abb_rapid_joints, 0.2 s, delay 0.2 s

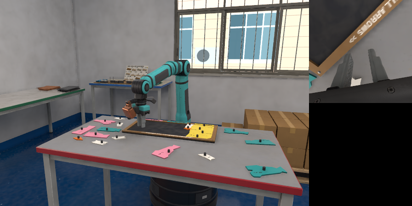R joints 13 2 101 0 77 18, 655 -137 69, -1 1 -100, 52 86 0, 28. Base. Camera 1852 340 477, -93 -31 -21, -31 95 0
MoveAbsJ [13.1,1.7,101.1,0.3,77.3,18.1], vmax, fine, tool0;
g_MoveTo 28.4;
Set_base [0.0,0.0,0.0];

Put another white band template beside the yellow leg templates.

MoveAbsJ [19.3,10.9,91.2,-0.1,77.7,15.2], vmax, fine, tool0;
